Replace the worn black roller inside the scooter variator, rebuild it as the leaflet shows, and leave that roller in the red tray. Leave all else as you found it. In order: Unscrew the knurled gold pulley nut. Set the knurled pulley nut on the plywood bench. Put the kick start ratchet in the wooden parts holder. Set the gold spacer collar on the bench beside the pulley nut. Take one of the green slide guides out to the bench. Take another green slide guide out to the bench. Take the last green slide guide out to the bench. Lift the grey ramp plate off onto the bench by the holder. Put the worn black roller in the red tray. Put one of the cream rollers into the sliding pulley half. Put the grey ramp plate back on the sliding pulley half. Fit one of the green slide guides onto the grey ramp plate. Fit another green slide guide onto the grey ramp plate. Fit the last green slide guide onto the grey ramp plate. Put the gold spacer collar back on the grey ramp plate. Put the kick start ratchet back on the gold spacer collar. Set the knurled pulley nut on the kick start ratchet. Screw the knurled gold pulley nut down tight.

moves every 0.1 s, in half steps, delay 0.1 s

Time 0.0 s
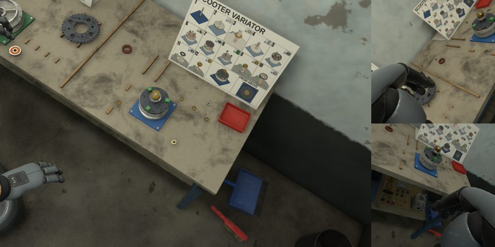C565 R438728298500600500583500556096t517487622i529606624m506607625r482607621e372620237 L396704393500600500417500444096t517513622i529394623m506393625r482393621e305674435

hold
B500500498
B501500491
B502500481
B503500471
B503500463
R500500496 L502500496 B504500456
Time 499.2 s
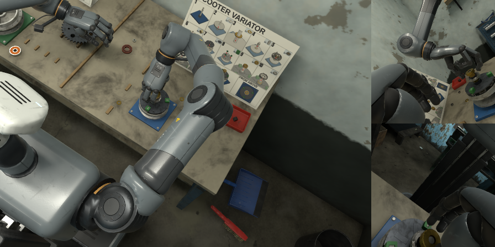C565 R520741381501600500448500414043t517517624i526576625m506577625r487540566e544656329 L470728419552584487418554521031t517477623i526430624m506429625r485429621e356686382

Rt500506499i499493499m500495500
Rt500505499i499492499m500495500
Rt500505500m500495500
Rt500499500i500499500m500495500
R500500500500506500500m500495500
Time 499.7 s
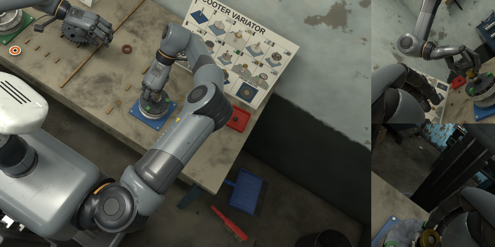C565 R520741381501600500448500415027t517524624i525567625m506569625r487540566e544656329 L470728419552584487418554521031t517477623i526430624m506429625r485429621e356686382

R500500500500516500500m500495500
R500500502500530500500t500507499i500496499m500498499
R502500500500542500500t501514497i499493498m500496497r500500498
R502500500502550500500t502519495i499490497m500493496r500500497
R502500500502554500500t502517496
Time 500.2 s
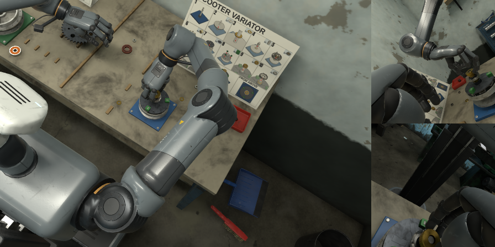C565 R520741381501600499431500427025t516524623i525567625m506566625r487540566e548656326 L470728419552584487418554521031t517477623i526430624m506429625r485429621e356686382

R500498500500558500500t503517496i499490497m500491497r500500497
R500498500500558500500t503517496i499489497r500500497e527484464
R500498500502558500500e527482462
R502498500502558500500m500492497r500500497e527484458
R502498500502558500500e525486458
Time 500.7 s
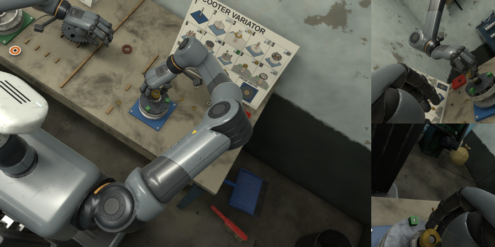C565 R520741381501600499404501472024t516525623i525566624m506566624r487540561e555653317 L470728419552584487418554521031t517477623i526430624m506429625r485429621e356686382

R500498500502556500500e521484458
R500498500502556500500r500501498
R502498500502558500500
R502498500502558500500e519492457
R500498500500556500500r500501499e517494459
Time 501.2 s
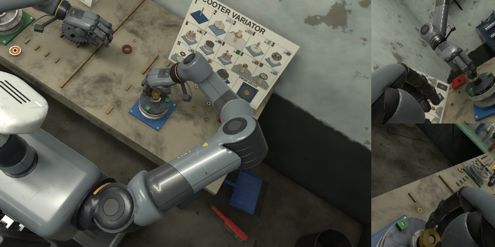C565 R520741381501600500403501526024t517525623i525566625m506566624r487541558e561648306 L470728419552584487418554521031t517477623i526430624m506429625r485429621e356686382

R500498500500556500500e509486467
R502498500502558500500e500474474
R500498500502558500500e494466479
R500498498502556500500e485462491
R500498498500556500500e476456500
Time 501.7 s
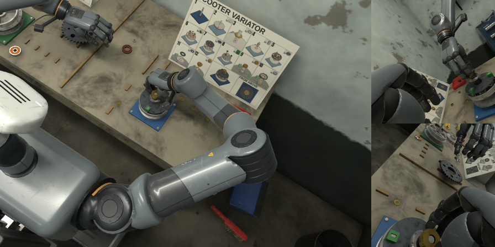C565 R520741381501600499431501572024t517525623i525566625m506565624r487542557e562643298 L470728419552584487418554521031t517477623i526430624m506429625r485429621e356686382

R500498500500556500500
R500498500500546498500
R498496502502532500500
R498496502502522500500e496492498
R500498498500520498500e505500492
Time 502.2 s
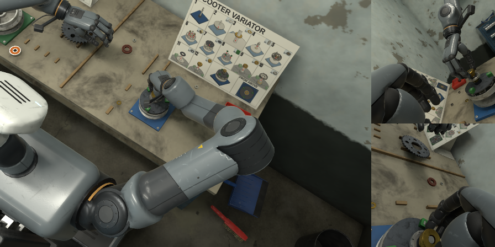C565 R520741381500600500469500595024t516525624i525566624m506565624r487542557e556633300 L470728419552584487418554521031t517477623i526430624m506429625r485429621e356686382

R502500496498520498500t503520495i499491498m500494498r500501499
R500498498500522498500
R500498500502536498500e506510498
R500498500502550500500e518526497
R500498500500556500500e520536502
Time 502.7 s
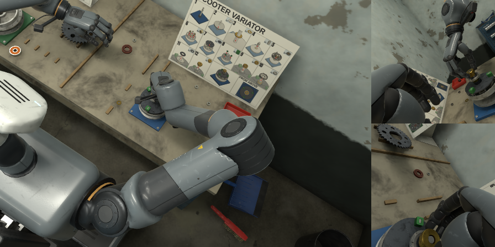C565 R520741381501600500493500600024t517525624i525566625m506565624r486543556e557634299 L470728419552584487418554521031t517477623i526430624m506429625r485429621e356686382

R500500500500558500500e519542510
R500498500500558498500e515542517
R500500500500556498500
R500500500500556498500t502517495i499489496
R500498500500558498500
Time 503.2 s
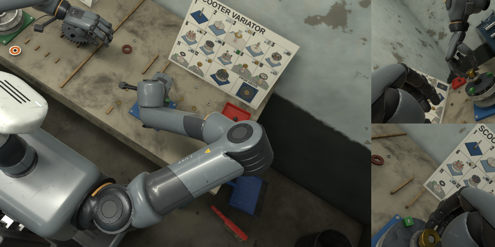C565 R520741381500600500545500589024t517526624i525566625m506566625r486543556e560643303 L470728419552584487418554521031t517477623i526430624m506429625r485429621e356686382

R500498500500558500500e472498546
R500498500500556500500e470498544
R500498500500556498500e471502542
R500498498500556498500e473506540
R500498498500554500500e475506536
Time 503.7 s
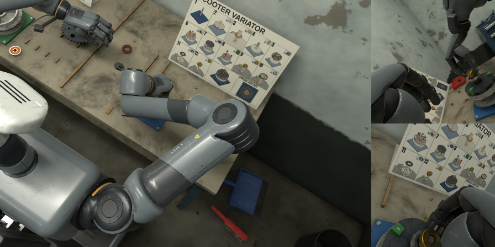C565 R519741381500600500585500553024t516525623i525566624m506565624r486543556e553644314 L470728419552584487418554521031t517477623i526430624m506429625r485429621e356686382

R500498500500548500500
R500498498500536500500
R500498498500524500500t502515496i499491498m500495498
R500498500500512498500t502512497i499492498m500496499
hold
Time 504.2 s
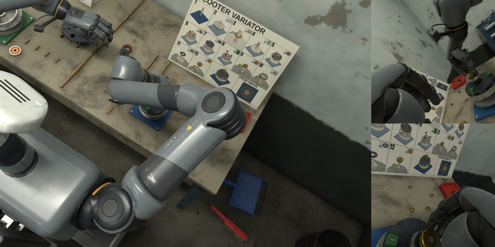C565 R519741381500600500599500517024t516525623i525566624m506565625r486543556e549646321 L470728419552584487418554521031t517477623i526430624m506429625r485429621e356686382

R500498498500500500500
hold
Rt501509498i500494499m500497499
Rt500503500i500498500m500499500
Rt500499500i500501500m500501500
Rt500499500i500501500m500502500
Rt500498500i500502500m500502500
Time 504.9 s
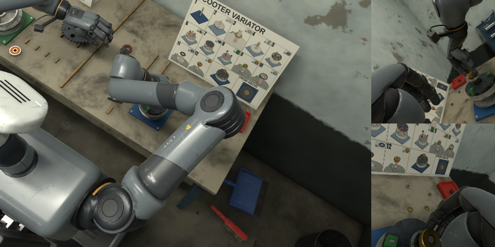C565 R519741381501600500599499515027t516523624i525568625m506567625r486543556e548646322 L470728419552584487418554521031t517477623i526430624m506429625r485429621e356686382

Rt500498500i500502500m500503500
Rt500494500i501507500m500507500r500499502
Rt500494500i501508500m500509500r500499505
Rr500500506
Rr500499505
Rr500499505
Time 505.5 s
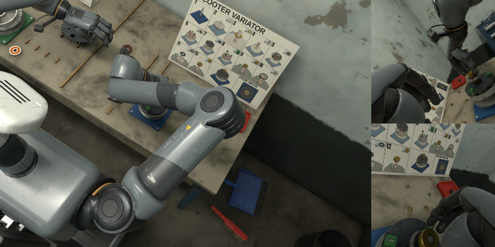C565 R519741381501600500599499515042t516517624i526576625m506576625r487542560e548646322 L470728419552584487418554521031t517477623i526430624m506429625r485429621e356686382

hold
R500500500500498500500r500499503
R500500500500488500500
R500502500500476500500
R500502498500468500500
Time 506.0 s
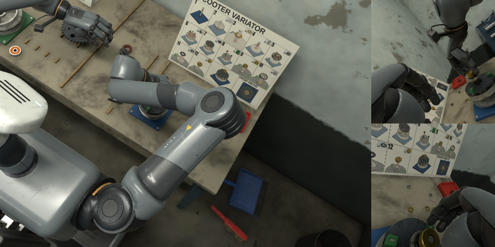C565 R519741381501600500598499519044t516516624i526577625m506577625r487540566e549646321 L470728419552584487418554521031t517477623i526430624m506429625r485429621e356686382

R500500498500462500500e514490477
R502500500500446500500e521486464
R502500500500430502500e532490450
R500500498500418502500e541494439
R500498498500412500500e542498431
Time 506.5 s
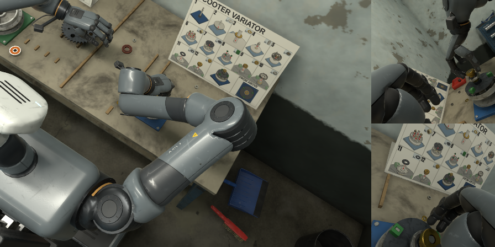C565 R520741381501600500580500560044t516516624i526577625m506577625r487540566e554644313 L470728419552584487418554521031t517477623i526430624m506429625r485429621e356686382

R500500498500410500500e538504429
R500500500500410502500e532504432
R500500500500410502500e529510438
R502500500500410502500e515498459
R502500500500410502500e487466491
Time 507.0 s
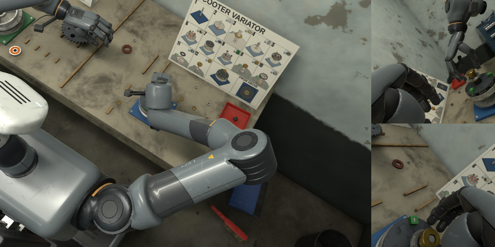C565 R519741381501600500509500600044t516516624i526577625m506577625r487540566e563644296 L470728419552584487418554521031t517477623i526430624m506429625r485429621e356686382

R500498502500412502500
R500498502500428502500
R502496506500444502500e463466539
R502498502500450500500e481494531
R504502498498442500500e492510529
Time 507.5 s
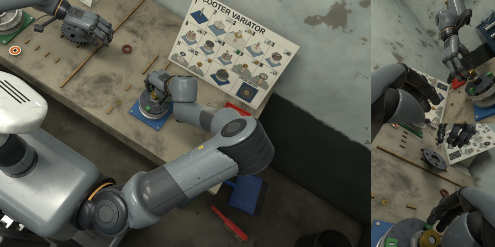C565 R519741381501600501441500581044t516516624i526577625m506577625r487540566e556634301 L470728419552584487418554521031t517477623i526430624m506429625r485429621e356686382

R504502498498426502500e501528534
R500500500498414502500e509546537
R500502502498410500500e511562539
R500502502498410500500e509570541
R500500500498410500500e502572544
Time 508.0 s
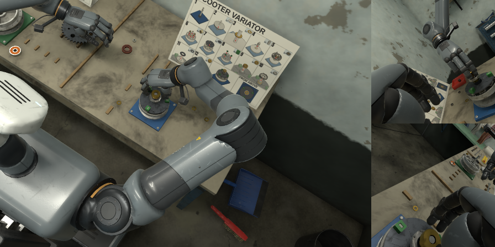C565 R520741381501600500403501522044t516516624i526577625m506577625r487540566e556642309 L470728419552584487418554521031t517477623i526430624m506429625r485429621e356686382

R502500500498410500500e488560551
R500500502498410500500
R498498504498414500500
R496498504498418500500
R496500502500430500500
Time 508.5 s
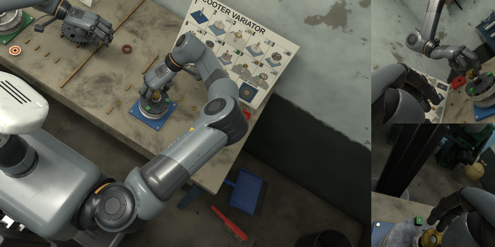C565 R520741381501600500418501443044t516516624i526577625m506577625r487540566e552655323 L470728419552584487418554521031t517477623i526430624m506429625r485429621e356686382

R496500502500448500500
R498500502500468500500
hold
hold
hold
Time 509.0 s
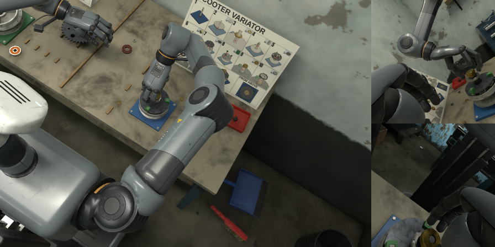C565 R520741381501600500448500414044t516516624i526577625m506577625r487540566e545657329 L470728419552584487418554521031t517477623i526430624m506429625r485429621e356686382

Rt501506500i499494500m500494500
hold
Ri499494500m500494500
Rt500504500i499493500m500494500
Rt500504500i499493500m500494500
Rt500504500i499493500m500494500
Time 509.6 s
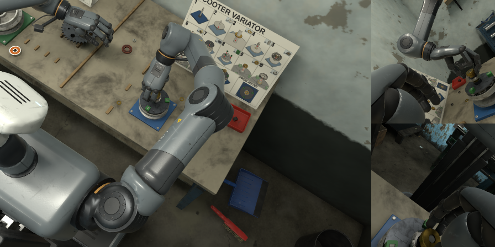C565 R520741381501600500448500415031t517522624i526570625m506570625r487540566e545657329 L470728419552584487418554521031t517477623i526430624m506429625r485429621e356686382

Rt500505500i500498499m500494499
Rt500505499i500495499m500497499
Rt501512497i499492497m500495497r500500498
Rt501514496i499491497m500494497r500500497
R500500500500504500500t501513497
R500500500500514500500t501512497i499491498r500500497
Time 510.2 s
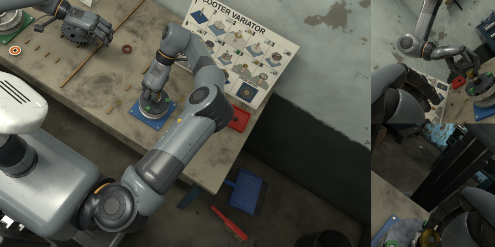C565 R520741381501600500448500415024t517525623i525567625m506566625r487540564e545657329 L470728419552584487418554521031t517477623i526430624m506429625r485429621e356686382

R500498500500526500500r500500497
R500498500500540500500
R500500500500548500500t502513497r500500497e524492474
R500500500500554500500e526488470
R500500500502556500500t502514497i499490498m500493498r500501497
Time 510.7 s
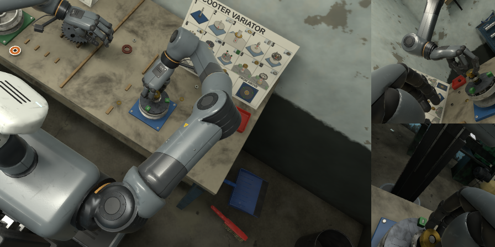C565 R520741381501600499423501436024t516525623i525566625m506566625r487540560e549656325 L470728419552584487418554521031t517477623i526430624m506429625r485429621e356686382

R500500500502558500500t502516496i499490497m500492497
R500498500502558502500
R500500500500558502500t503517496i499489497r500501499
R500500500500556500500t503518495m500492497
R500498500502556500500r500501499
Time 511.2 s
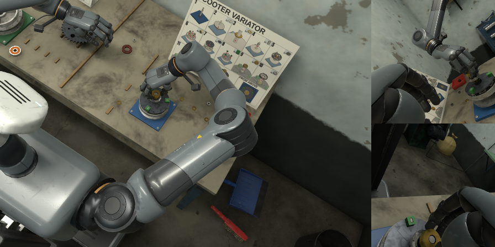C565 R520742381501600499401501486024t516525623i525566625m506566624r487542557e557654315 L470728419552584487418554521031t517477623i526430624m506429625r485429621e356686382

R500498500502558500500r500501499
R502498500500558500500e513478461
R500498500500556500500
R500498500502556500500
R500498500502556500500
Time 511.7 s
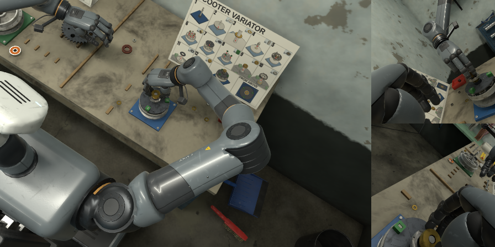C565 R520741381501600499408501539024t517525623i525566625m506565625r486543556e562649304 L470728419552584487418554521031t517477623i526430624m506429625r485429621e356686382

R502498500502558500500
R502498500500558500500
R500498500500556498500
R500498500500556498500
R500498498502558500500
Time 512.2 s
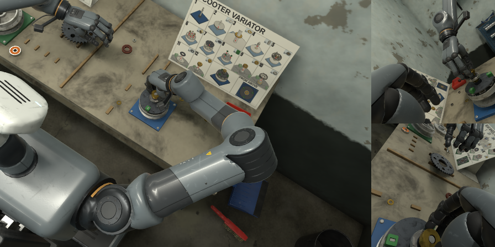C565 R520741381501600499441501581024t517525623i525566625m506565625r486543556e561642298 L470728419552584487418554521031t517477623i526430624m506429625r485429621e356686382

R502498498502550500500
R500496502502534500500
R500496502500524498500e490486503
R500498500498522498500e496494500
R502500498498522498500e494494502
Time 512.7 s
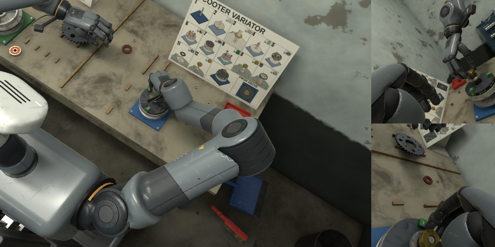C565 R520741381500600500474500597024t517525623i525566625m506565625r486543556e556634299 L470728419552584487418554521031t517477623i526430624m506429625r485429621e356686382

R500498498500526498500
R500498498502540500500e500502504
R500498500502552500500e510516503
R500498498500556500500e516528505
R500498498500556498500e517536511
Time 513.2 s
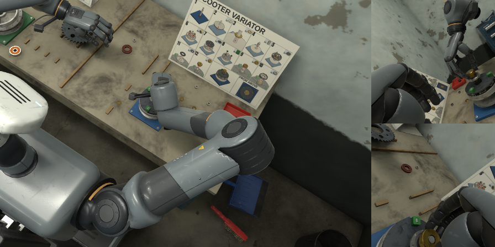C565 R520741381500600500511500599024t517525623i525566625m506565625r486543556e556634300 L470728419552584487418554521031t517477623i526430624m506429625r485429621e356686382

R500498500500558498500e517542517
R500498498500558498500e504532526
R500498498500556498500e487512537
R500498500500556500500e476500544
R500498500500558500500e472500544
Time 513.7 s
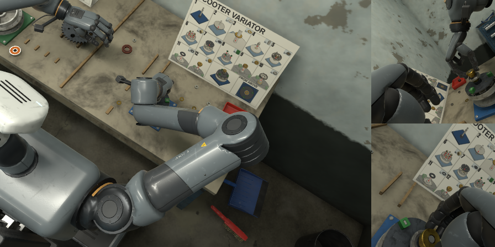C565 R520742381500600500560500580024t517525623i525566625m506565624r486543556e558642306 L470728419552584487418554521031t517477623i526430624m506429625r485429621e356686382

R500498498500558498500e470502544
R500498498500558498500e471504542
R500498500500556500500e473504540
R500498500500552500500e475506534
R500498500500544498500
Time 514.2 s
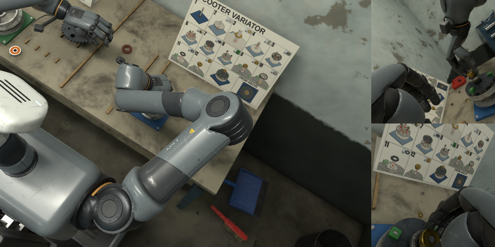C565 R520742381500600500593500537024t517525623i525566625m506565624r486543556e551643317 L470728419552584487418554521031t517477623i526430624m506429625r485429621e356686382

R500498498500534498500
R500498500500522500500
R500498498500510500500
Rt502516496m500494498
Rt502512497i499491497m500496498
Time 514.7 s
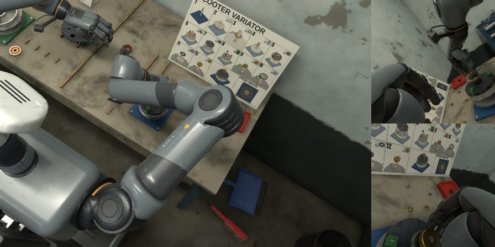C565 R519742381501600500599499515024t517525623i525566625m506565624r486543556e548645322 L470728419552584487418554521031t517477623i526430624m506429625r485429621e356686382

Rt502514496m500495498
Rt501509498i500494498m500497499
Rt500502500i500499500m500499500
Rt500499500i500501500m500501500
Rt500499500i500501500m500501500
Rt500498500i500502500m500502500
Rt500498500i500502500m500503500
R500500500t500493500i501509500m500508500r500499503
Rt500493500i501509500m500509500r500499505
Rt500496500r500499505
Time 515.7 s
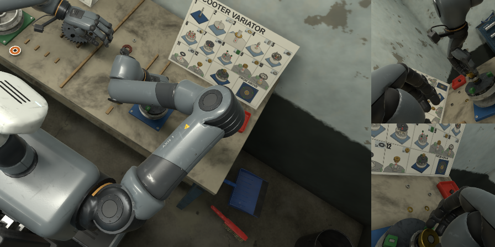C565 R520741381501600500599499515037t517519624i526573625m506572625r487542558e548645322 L470728419552584487418554521031t517477623i526430624m506429625r485429621e356686382

Ri500502499r500499506
Rr500499505
Rr500499504
R500500500500496500500
R500500500500486500500r500500501
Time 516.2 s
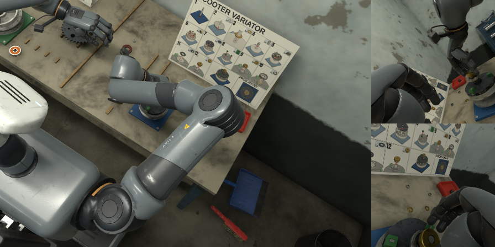C565 R519741381501600500599499516044t517517624i526577624m506577625r487540566e548645322 L470728419552584487418554521031t517477623i526430624m506429625r485429621e356686382

R500500500500474500500r500500501
R500500500500468500500
R500500498500460500500e516488475
R500500498498442502500e523486462
R500498500498426502500e534490449
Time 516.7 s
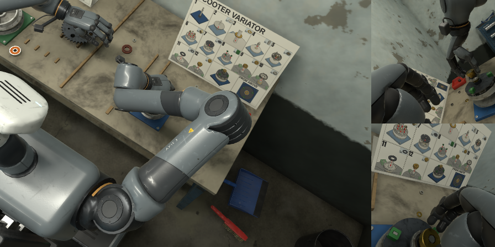C565 R519742381501600500589499545044t517517624i526577624m506577625r487540567e550644318 L470728419552584487418554521031t517477623i526430624m506429625r485429621e356686382

R500498500500416500500e541496437
R502500498502412500500e542500431
R502500498500410502500e540504429
R500500498498410502500e540518429
R500500500500410502500e531514440
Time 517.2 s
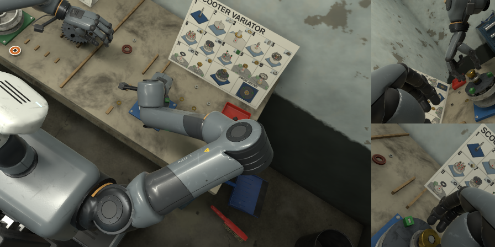C565 R520741381501600499530500595044t517517624i526577624m506577625r487540567e560642302 L470728419552584487418554521031t517477623i526430624m506429625r485429621e356686382

R502500500500408502500e505486468
R502500500500410502500e478456500
R500500502500414502500
R500496504500426502500
R502494504500434502500e471478538
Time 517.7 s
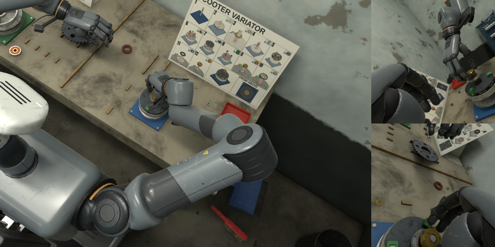C565 R520742381501600500450501587044t517517624i526577624m506577625r487540567e559637297 L470728419552584487418554521031t517477623i526430624m506429625r485429621e356686382

R502498502500432502500e489508533
R504504496498422500500e499528534
R502502500498414500500e507546537
R500500500498410500500e511560539
R500500500498410502500e509568543
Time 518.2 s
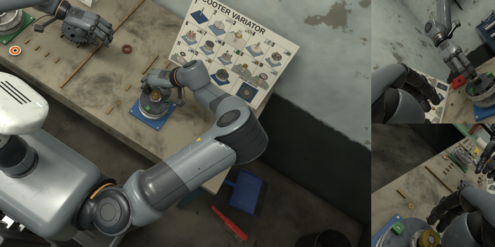C565 R520741381501600501405501532044t517517624i526577624m506577625r487540567e556639307 L470728419552584487418554521031t517477623i526430624m506429625r485429621e356686382

R500500502496410500500e502570546
R502502502498412500500e486558555
R502502502498412500500
R498500502498412500500
R496498502498418500500
